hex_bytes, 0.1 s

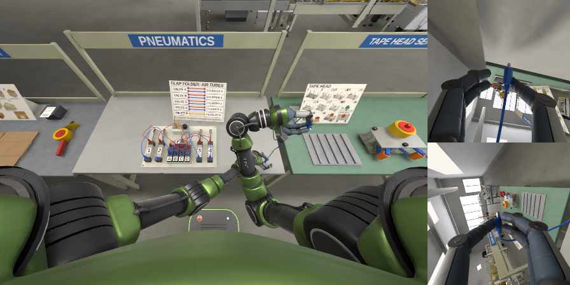R 316 393 295, 95 30 0, -30 95 -1, 7, tips 0 -13 145, 12 12 146, -12 11 146. L 347 859 348, 81 59 -1, -8 12 99, 27, tips 0 22 145, 12 -22 146, -12 -21 147. Base. Head 0 60. Camera 937, 0 87 50, 100 0 0

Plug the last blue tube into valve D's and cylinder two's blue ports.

800800800800800800FFF80080080080080080080080080081481D7DE7DC81B82BC96800800800800800800800800800800800800800800
